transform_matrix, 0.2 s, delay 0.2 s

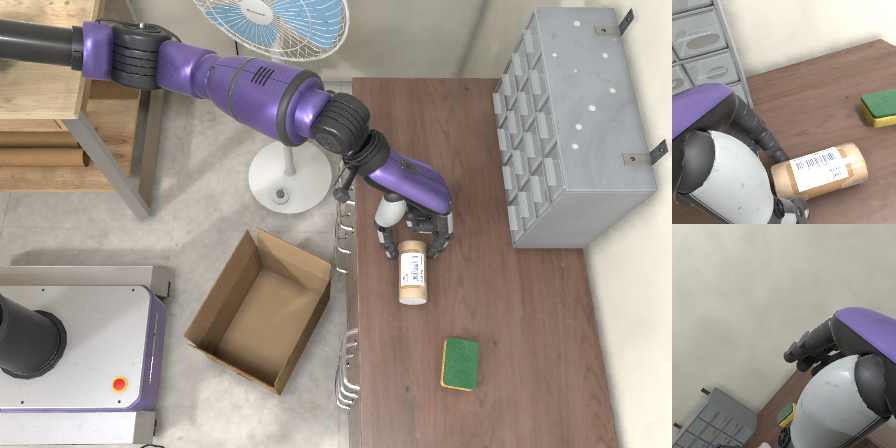R 639 -401 1158, 55 84 -5, 84 -55 -2, 168, tips 26 -18 216, 37 182 218, 7 183 219, -22 184 213, -49 181 180. L 1059 84 887, 1 -42 -91, -100 0 -1, 28, tips 26 -46 218, 26 -125 220, 11 -76 124, -17 -71 110, -37 -69 100. Camera 868 -316 2033, 3 37 -93, 100 -1 2
right matrix: 0.043 0.837 0.546 0.639 0.037 -0.547 0.836 -0.401 0.998 -0.016 -0.055 1.158; gripper: 0.168; thumb: 0.026 -0.018 0.216; index: 0.037 0.182 0.218; middle: 0.007 0.183 0.219; ring: -0.022 0.184 0.213; little: -0.049 0.181 0.180
left matrix: -0.001 -1.000 0.013 1.059 -0.905 -0.005 -0.425 0.084 0.425 -0.012 -0.905 0.887; gripper: 0.028; thumb: 0.026 -0.046 0.218; index: 0.026 -0.125 0.220; middle: 0.011 -0.076 0.124; ring: -0.017 -0.071 0.110; little: -0.037 -0.069 0.100

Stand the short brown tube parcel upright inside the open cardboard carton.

right matrix: 0.042 0.836 0.546 0.639 0.038 -0.548 0.836 -0.401 0.998 -0.014 -0.055 1.158
left matrix: -0.005 -1.000 -0.004 1.057 -0.911 0.006 -0.412 0.072 0.412 0.001 -0.911 0.912; gripper: 0.025; thumb: 0.026 -0.048 0.218; index: 0.026 -0.122 0.219; middle: 0.011 -0.076 0.123; little: -0.037 -0.069 0.099
